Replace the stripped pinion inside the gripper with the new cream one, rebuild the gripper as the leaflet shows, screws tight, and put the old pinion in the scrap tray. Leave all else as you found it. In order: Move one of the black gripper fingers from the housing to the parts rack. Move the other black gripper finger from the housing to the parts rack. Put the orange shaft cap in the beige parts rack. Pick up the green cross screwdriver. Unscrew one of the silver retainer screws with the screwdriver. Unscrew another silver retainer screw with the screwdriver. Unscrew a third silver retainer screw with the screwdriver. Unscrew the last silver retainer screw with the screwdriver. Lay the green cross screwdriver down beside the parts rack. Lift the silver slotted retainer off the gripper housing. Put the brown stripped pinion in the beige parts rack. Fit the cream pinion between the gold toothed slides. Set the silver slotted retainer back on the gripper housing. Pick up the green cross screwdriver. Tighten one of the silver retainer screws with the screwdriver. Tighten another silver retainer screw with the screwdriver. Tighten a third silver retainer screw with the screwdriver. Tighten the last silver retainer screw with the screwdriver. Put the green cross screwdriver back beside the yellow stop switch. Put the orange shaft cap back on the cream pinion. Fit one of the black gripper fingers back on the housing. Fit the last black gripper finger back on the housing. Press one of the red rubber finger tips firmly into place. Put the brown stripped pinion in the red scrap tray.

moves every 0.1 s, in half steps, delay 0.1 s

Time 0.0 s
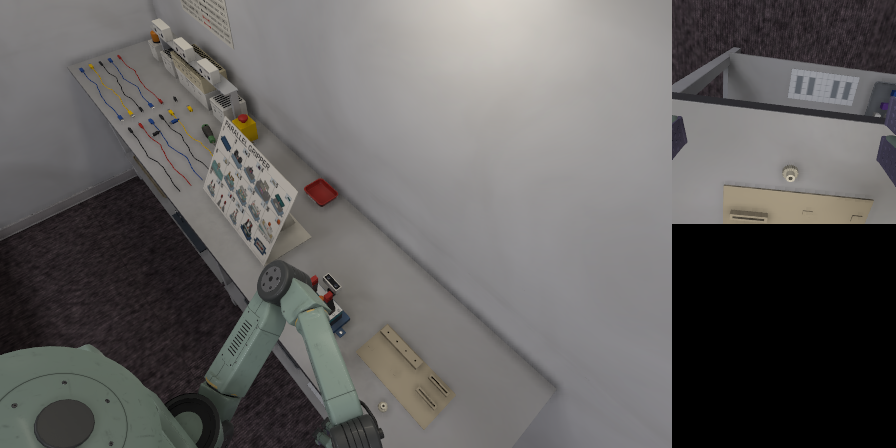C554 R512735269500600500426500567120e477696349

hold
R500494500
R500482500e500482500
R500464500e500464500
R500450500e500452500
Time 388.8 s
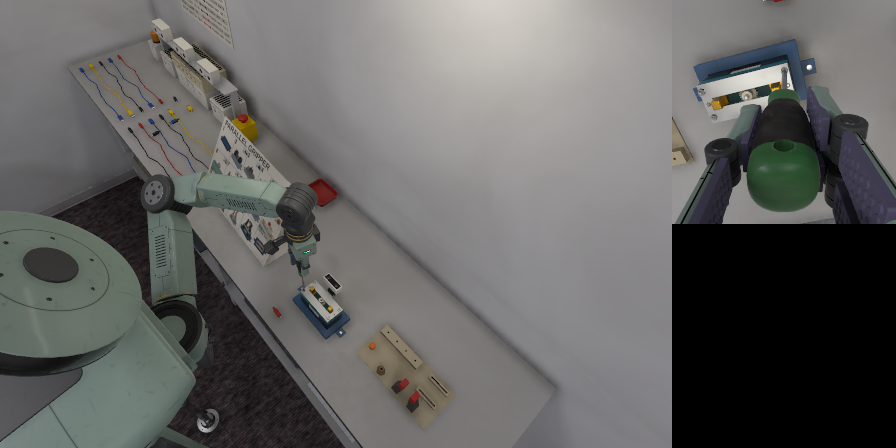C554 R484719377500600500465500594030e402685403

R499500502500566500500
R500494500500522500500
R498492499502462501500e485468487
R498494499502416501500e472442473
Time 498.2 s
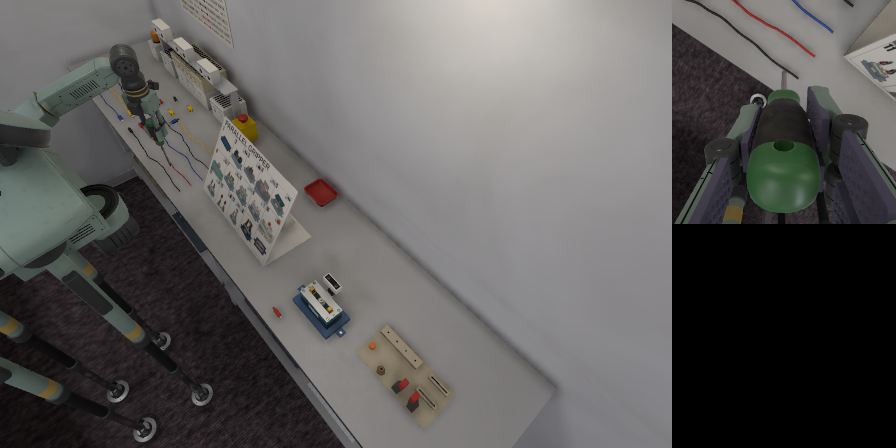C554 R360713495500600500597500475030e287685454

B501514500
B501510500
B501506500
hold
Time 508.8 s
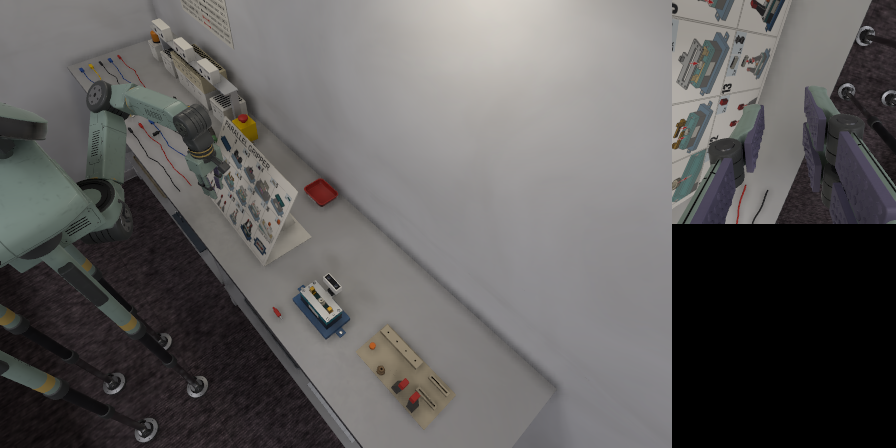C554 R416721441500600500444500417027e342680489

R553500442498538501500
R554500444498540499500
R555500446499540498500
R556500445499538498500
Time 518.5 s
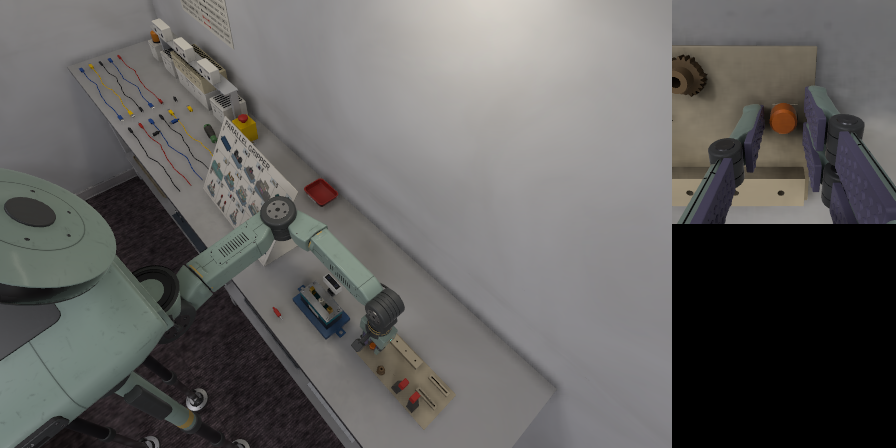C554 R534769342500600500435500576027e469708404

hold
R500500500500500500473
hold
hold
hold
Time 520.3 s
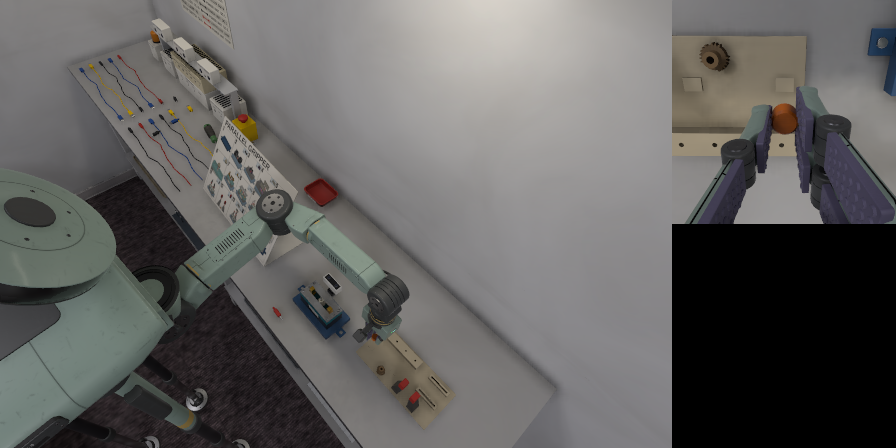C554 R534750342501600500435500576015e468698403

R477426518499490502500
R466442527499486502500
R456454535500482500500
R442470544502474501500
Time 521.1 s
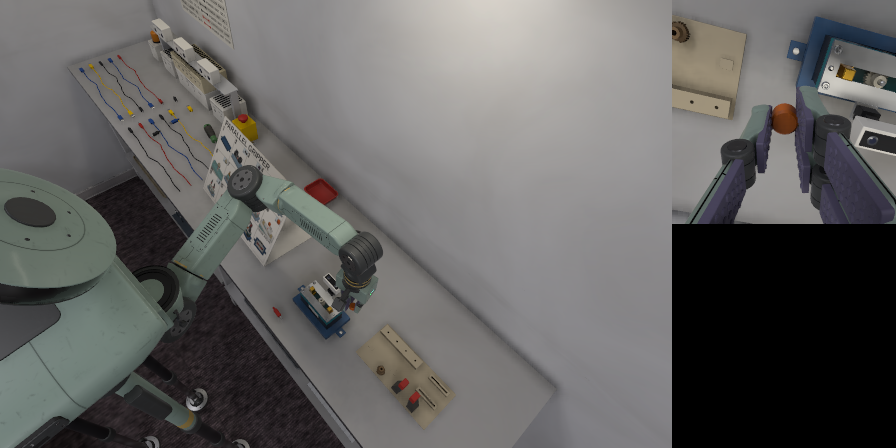C554 R515729355501600500417501556015e449687414

R421502559500468503500
R439502545500474503500
R458500532500474503500
R477500518499448502500
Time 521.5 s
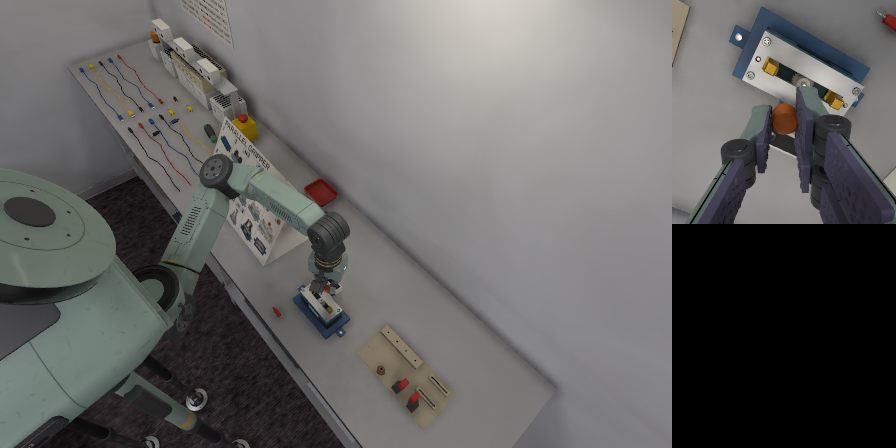C554 R500729367501600500407501536015e431687423

R493500507500418500500
R500502500502400501500e485464490
R501500498500396500500e496484495
R500500500498398499500e494492498
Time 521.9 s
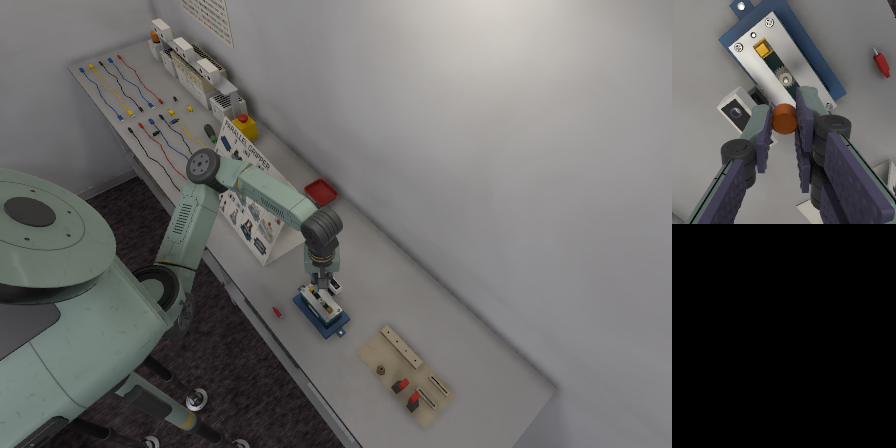C554 R497729369500600500401500485015e425682422

R499500502500398500500e497500500
R500500500500400500500e503508502
R501500498500400500500e500500500
R500500500500396500500e500498500
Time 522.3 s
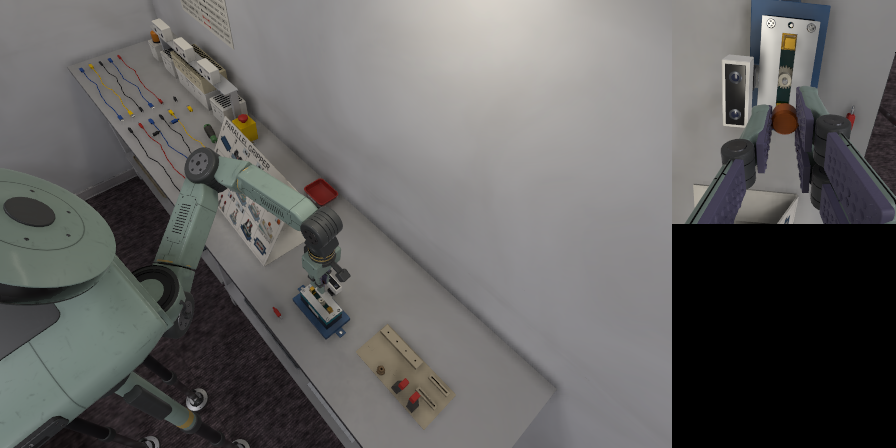C554 R497729369500600500436500423015e425682422

R500500500500396500500e498496499
R500500500500398500500e503506502
R500502500500396500500e500502500
R500500500500398500500e502504501
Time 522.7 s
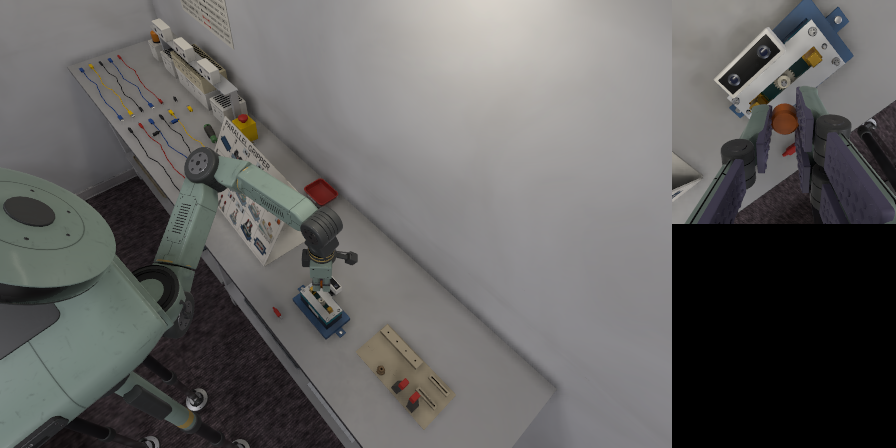C554 R497729369500600500506500400015e425682422

R500504500500406500500
R500522500500438500500e496496499
R500544500
R500554500
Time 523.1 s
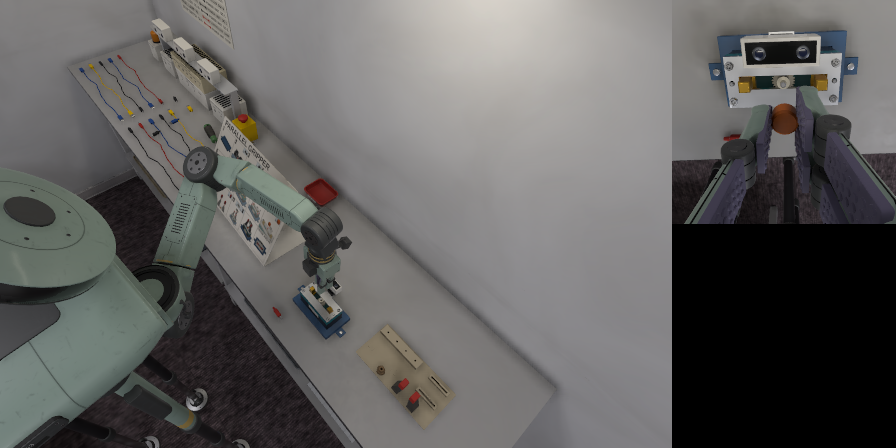C554 R497731369500600500563500423015e424681422

R500548500500500500500
R500528500
R500510500
hold
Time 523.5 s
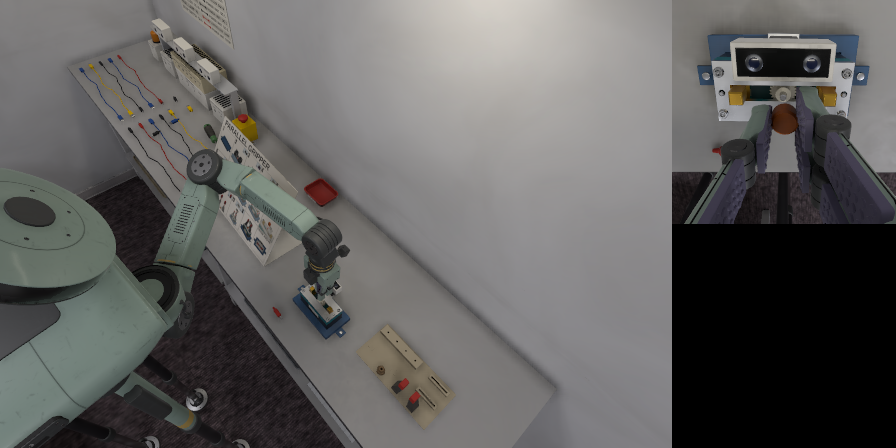C554 R497740369500600500565500424015e425684424

hold
R500500500500492500500
R500500500500482500500e505512503
R500500500500472500500e510524507
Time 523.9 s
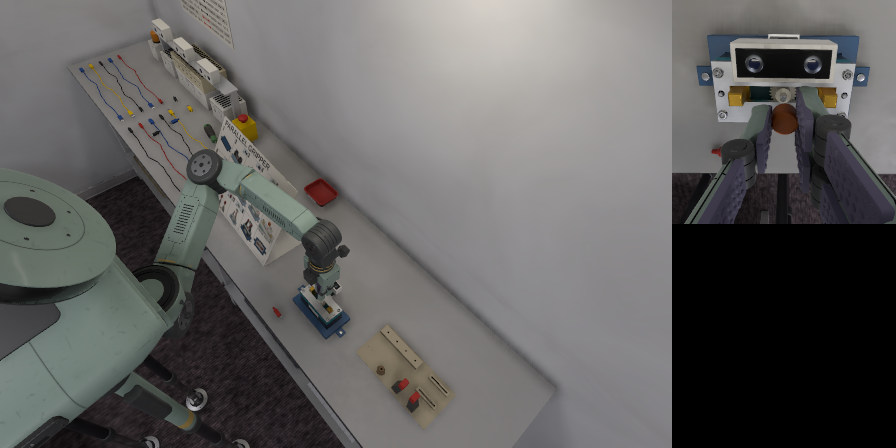C554 R497741369500600500566500425015e425684424

R500502500500466500500
R500502500500462500500
R500502500500460500500
R500502500500460500500e495490497
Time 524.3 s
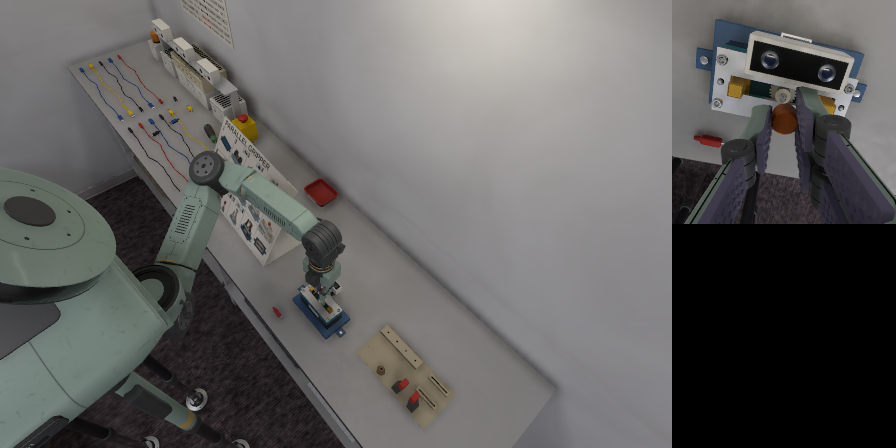C554 R497741369500600500582500442015e425686424

R500502500500460500500e503508502
R500502500500460500500e507522507
R500502500500460500500
R500502500500460500500
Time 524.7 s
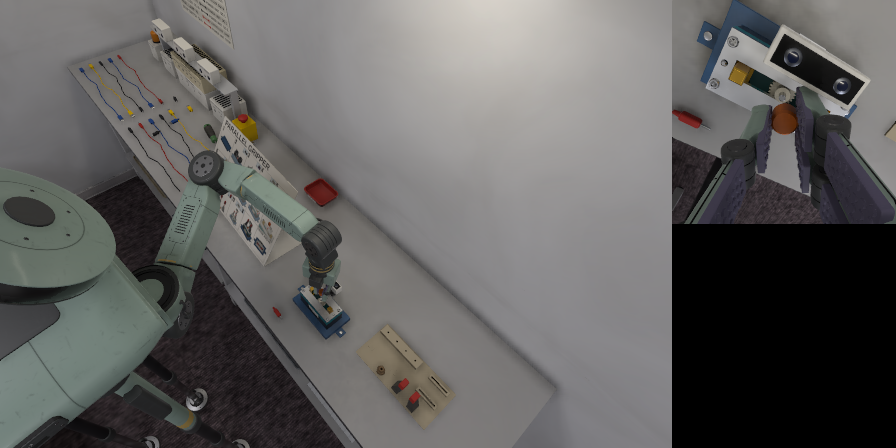C554 R497741369500600500595500468015e426687424

R500502500500460500500
R500502500500460500500e498498499
R502502501500460500500e507524507
R502502501500462500500
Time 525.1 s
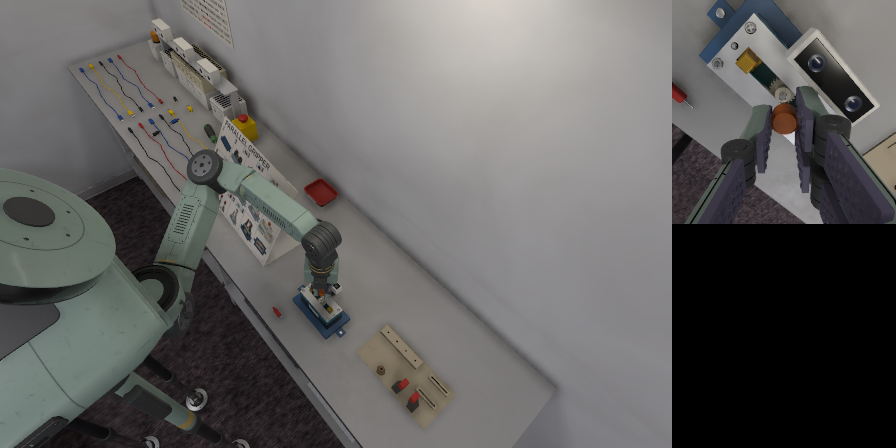C554 R497742369500600500600500497015e425685424

R500502500500460500500
R500502500500460500500
R499502502500460500500
R500502500500460500500e497490498
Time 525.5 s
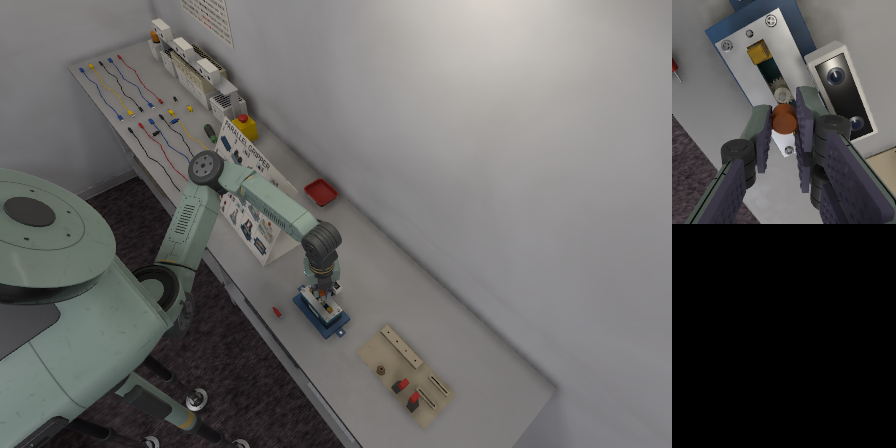C554 R497742369500600500597500526015e425685424

R500502500500462500500
R501502498500462500500
R500502500500460500500
R500502500500462500500e491472489
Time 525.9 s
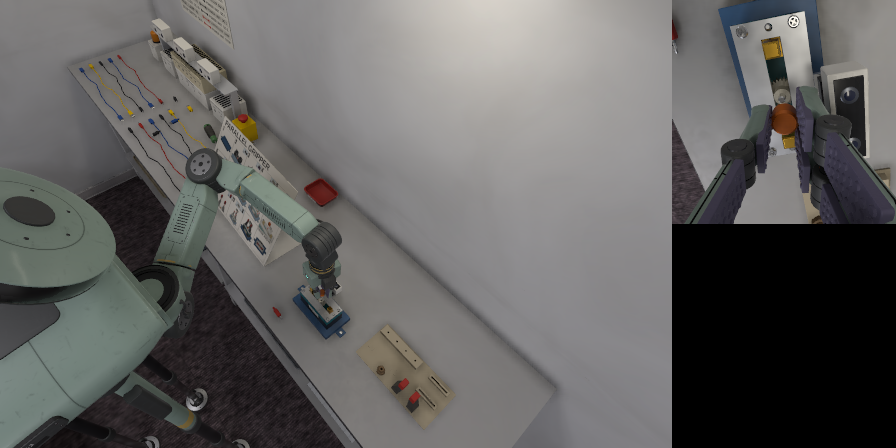C554 R497743369500600500585500552015e425682423

R500502500500466500500e480426466
R500500500497472500500e476406451
R499498502498484499500
hold
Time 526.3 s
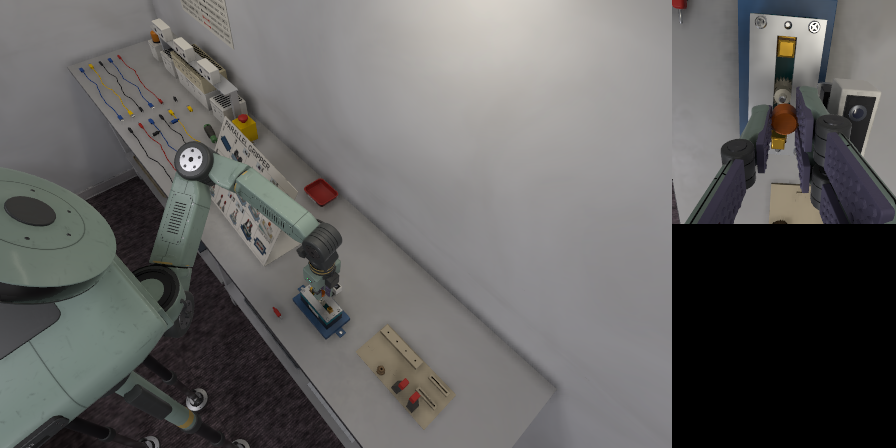C554 R497743369500600500570500571015e421670417

hold
hold
hold
R500470500
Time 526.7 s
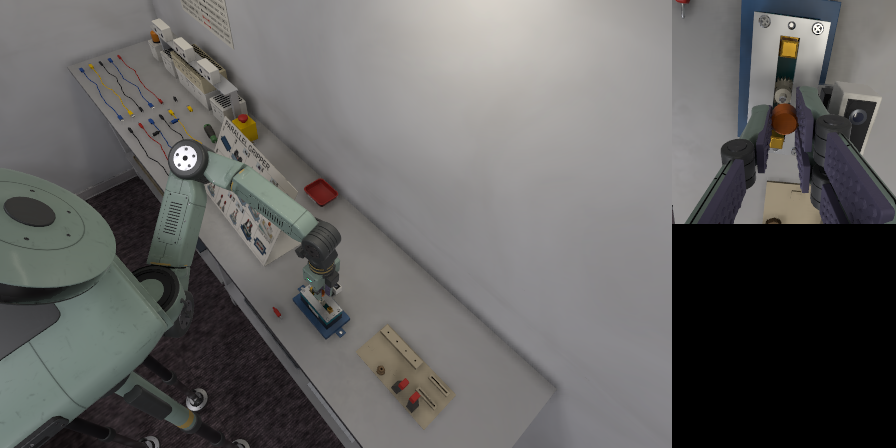C554 R497743369500600499568500573015e420668416

R498444499500506500500e497506505
R498452499500538500500e515560535
R499482502499572502500e529588545
R500502503500590503500e529574532
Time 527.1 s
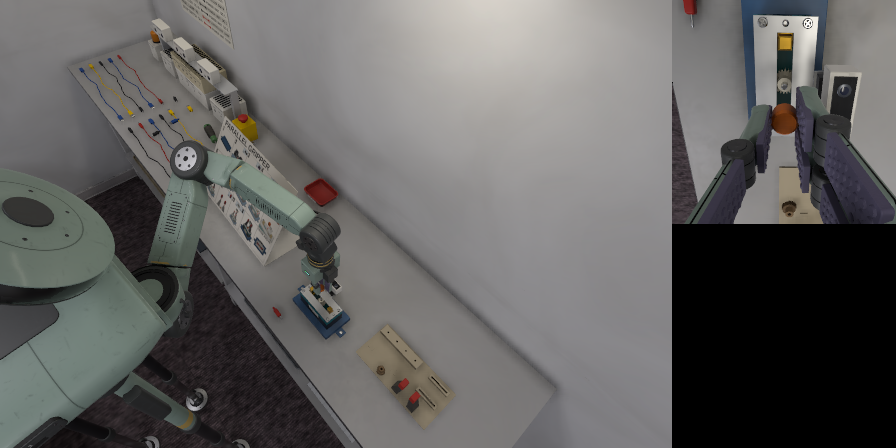C554 R497735369501600499580500560015e420672418

R500502500502594501500
R500500497501594498500
R501500498500592500500
R500502500500592500500
